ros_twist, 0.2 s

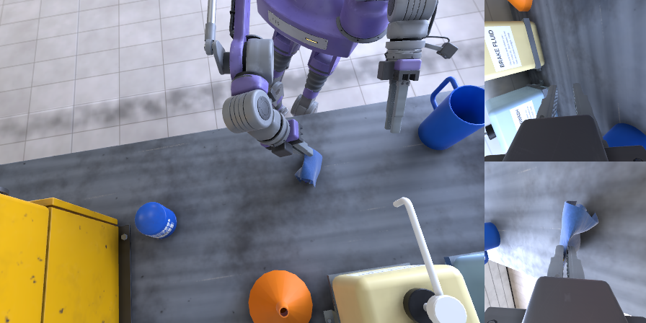R 466 281 79, -31 43 -85, 49 -69 -53, 5. L 332 408 143, 62 44 -65, -53 -37 -76, 22. Camera 739 356 759, -23 -26 -94, -60 80 -7

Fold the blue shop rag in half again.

right_twist: {linear: {x: 0.046, y: -0.067, z: -0.062}, angular: {x: 0.53, y: 0.36, z: 0.00}}
right_gripper: {position: 0.001}
left_twist: {linear: {x: 0.000, y: 0.000, z: 0.000}, angular: {x: 0.00, y: 0.00, z: 0.00}}
left_gripper: {position: 0.022}
